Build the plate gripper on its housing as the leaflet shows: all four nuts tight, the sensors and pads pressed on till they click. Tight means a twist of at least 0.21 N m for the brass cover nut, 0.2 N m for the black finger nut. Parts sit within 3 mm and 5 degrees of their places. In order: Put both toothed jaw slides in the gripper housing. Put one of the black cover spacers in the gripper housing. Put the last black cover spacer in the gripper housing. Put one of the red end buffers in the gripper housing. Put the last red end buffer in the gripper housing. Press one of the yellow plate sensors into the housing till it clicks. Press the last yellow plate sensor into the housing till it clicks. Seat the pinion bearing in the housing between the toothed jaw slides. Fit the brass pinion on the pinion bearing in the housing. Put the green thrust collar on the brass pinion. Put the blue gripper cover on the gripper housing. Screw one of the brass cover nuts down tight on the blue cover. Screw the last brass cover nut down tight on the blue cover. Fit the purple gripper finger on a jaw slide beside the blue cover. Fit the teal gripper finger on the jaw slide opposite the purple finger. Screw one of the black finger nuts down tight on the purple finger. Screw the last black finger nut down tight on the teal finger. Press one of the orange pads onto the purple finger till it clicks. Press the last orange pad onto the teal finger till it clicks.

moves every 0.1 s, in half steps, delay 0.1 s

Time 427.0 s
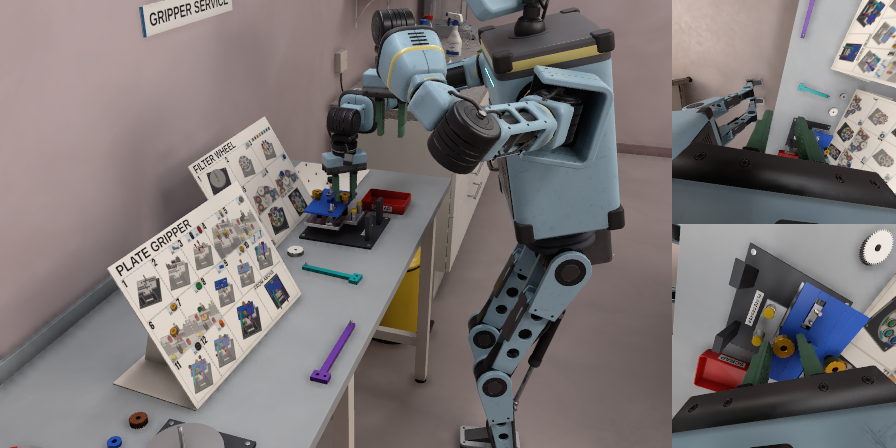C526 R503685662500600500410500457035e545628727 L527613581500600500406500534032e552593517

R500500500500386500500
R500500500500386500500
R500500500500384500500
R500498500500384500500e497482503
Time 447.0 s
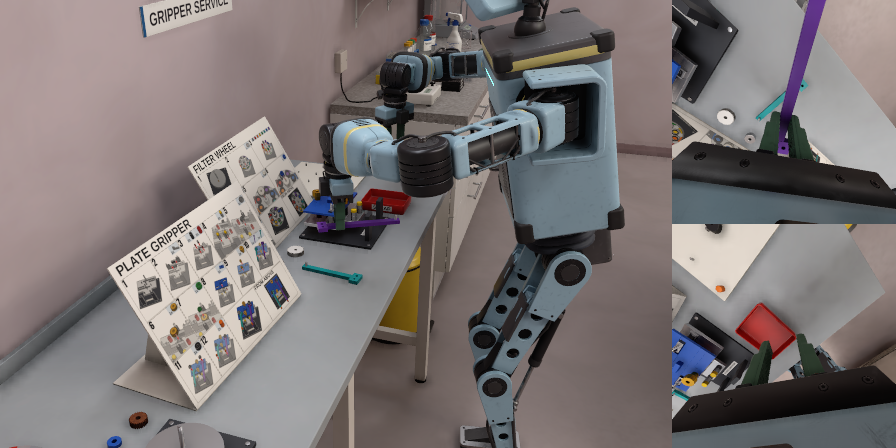C526 R541668714500600500580500560036e586622776 L500675602500600501512501401013e539612533

L509496607500536500500e460496583
L509496607500534500500e467500588
L506496607501532502500e472500591
L507496609501530502500
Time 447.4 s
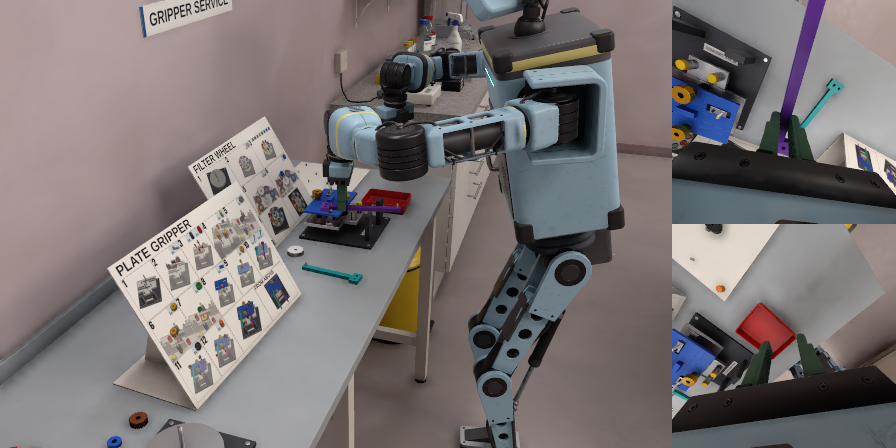C526 R541668714500600500580500560036e586622776 L502675626500600500484500401013e530612551

L509496607500526500500
L509494607500520500500
L509496607501514502500
L509498607
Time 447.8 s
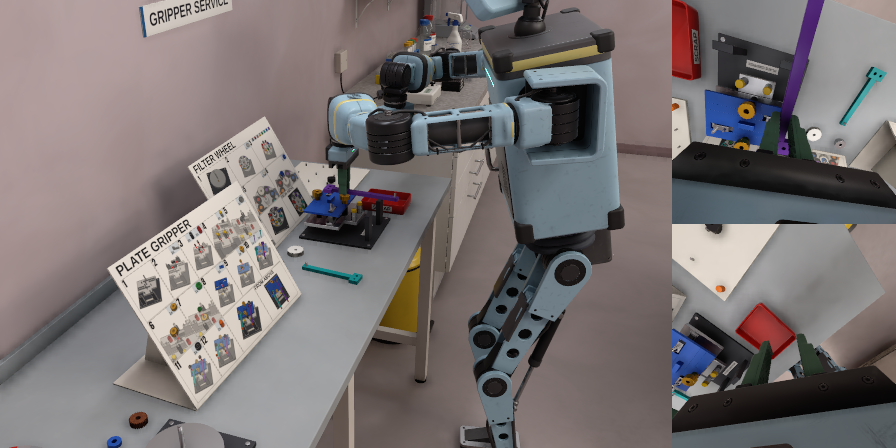C526 R541668714500600500580500560036e586622776 L504674650500600500467500406013e526612573

L508500603
L508508590
L507514570
L503518541
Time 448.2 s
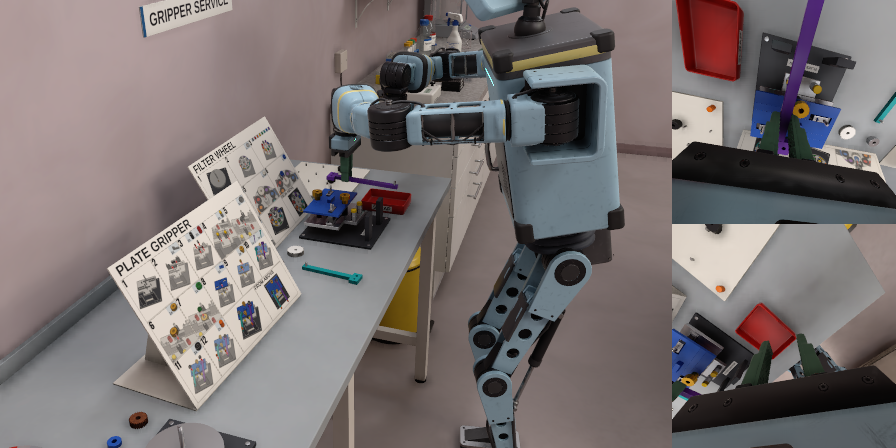C526 R541668714500600500580500560036e586622776 L506675671500600500465500406013e528613595

L500520516
hold
L499504498
L500500500
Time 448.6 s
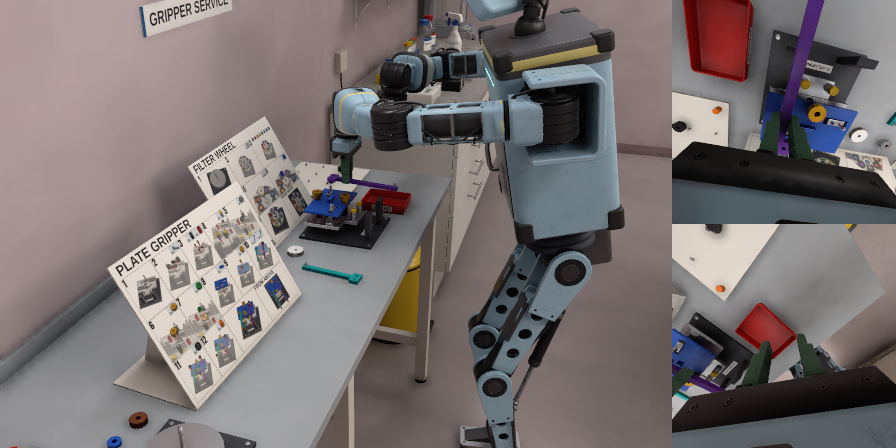C526 R541668714500600500580500560036e586622776 L506678675500600501465501406013e530615601

hold
hold
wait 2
L498500501499500498500
L494500502
